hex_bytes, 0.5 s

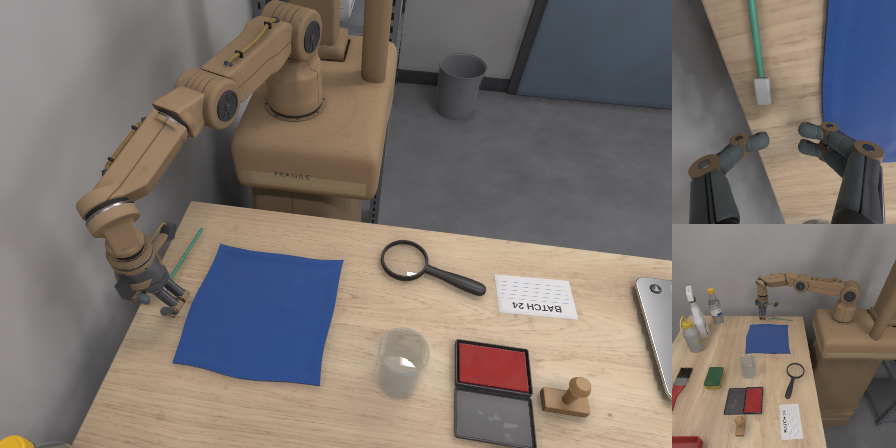R -284 670 392, -1 100 -1, 96 1 -29, 26, tips 0 -21 108, 10 19 109, -10 19 109. Camera 695, 0 76 64, 100 0 0

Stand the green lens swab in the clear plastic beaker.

9277B57D7800800800C11800800800800800800800800800
